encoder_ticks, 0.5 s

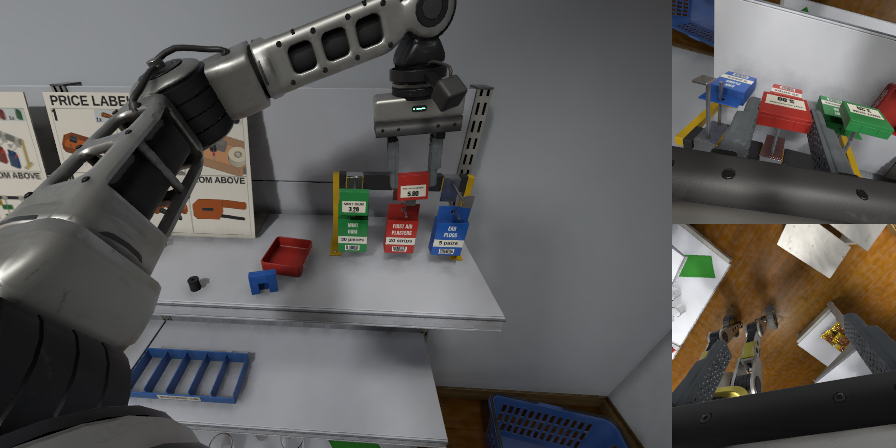R joints 133 67 -104 93 -71 115 -152, 388 -383 244, 0 0 -100, 0 -100 0, 110. L joints 110 44 -87 84 103 -102 -101, 496 235 203, 9 -7 -99, -60 80 -10, 45. Torso joints 482. Base. Head 41 32. Camera 108 58 377, 64 55 -53, 65 -76 0
3566,2808,864,3104,1238,3356,322,110,3305,2552,1054,3001,3217,887,895,45,482,0,0,2048,2509,2413

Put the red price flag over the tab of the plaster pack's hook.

3566,2808,864,3104,1238,3356,323,110,3301,2507,1032,2953,3204,845,888,39,482,0,0,2048,2508,2413
